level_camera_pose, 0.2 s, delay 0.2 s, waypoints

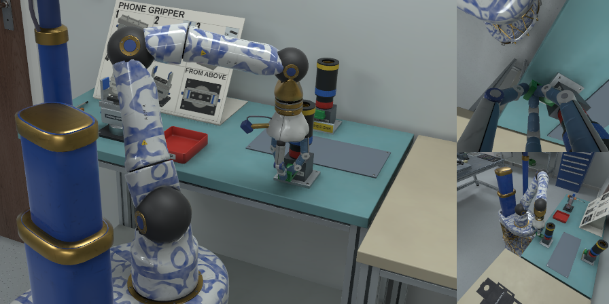R 144 713 1320, 3 100 3, 42 -4 90, 6, tips 0 -16 147, 7 5 145, -6 5 145. Base. Camera 1619, 1 45 89, 100 -2 0
R536678580503600503542496590006t500500500i500500500m500500500 B500500500

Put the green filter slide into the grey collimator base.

R537677582507599513542485590000t500511495i493494495m508494494
